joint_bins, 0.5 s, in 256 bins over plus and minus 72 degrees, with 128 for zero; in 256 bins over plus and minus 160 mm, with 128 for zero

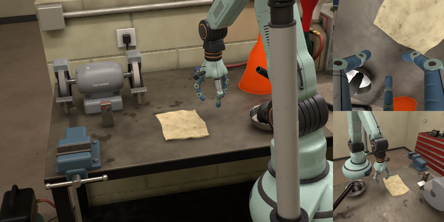R joints 29 9 121 4 45 12, 330 -190 111, -2 -1 -100, 72 -69 -1, 67, tips 0 -47 147, 34 20 147, -34 20 146. Torso joints 288. Camera -303 978 786, 51 -71 -48, -82 -56 -5

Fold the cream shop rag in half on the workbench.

107 141 111 125 131 150 121 128 128 128 128 128 128 128 128 128 128
